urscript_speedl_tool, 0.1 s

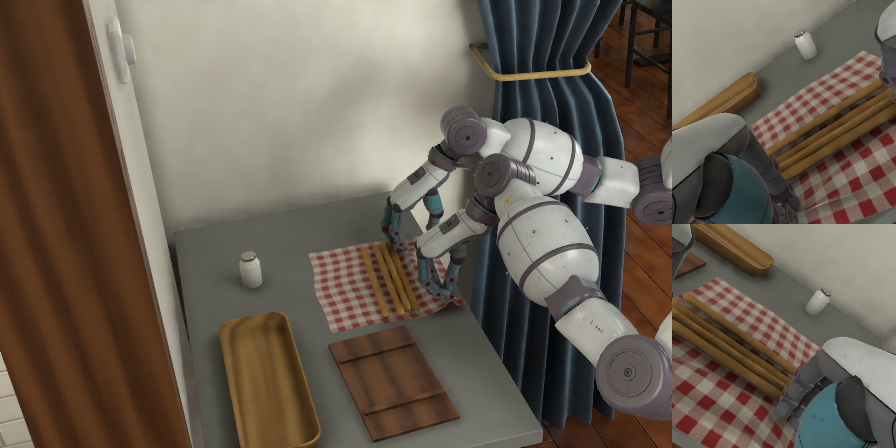R 78 1034 1611, 1 100 1, -98 1 -19, 34, tips 21 30 153, 30 85 155, 6 85 155. L 116 1025 1422, 0 100 -1, 98 0 19, 0, tips 22 -49 154, 31 -64 155, 5 -58 153. Base. Camera 1912, -4 52 85, 100 9 0

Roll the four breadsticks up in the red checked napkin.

speedl(in_tool([0.001, -0.011, 0.027, 0.00, 0.00, 0.00]), a=5) # right
rq_move(182) # right
set_thumb([0.000, 0.000, 0.000]) # right
set_index([0.000, 0.000, 0.000]) # right
set_middle([0.000, 0.000, 0.000]) # right
speedl(in_tool([0.000, 0.000, 0.000, 0.00, 0.00, 0.00]), a=5) # left
rq_move(254) # left
set_thumb([0.000, 0.000, 0.000]) # left
set_index([0.000, 0.000, 0.000]) # left
set_middle([0.000, 0.000, 0.000]) # left
set_base([0.000, 0.000, 0.00])
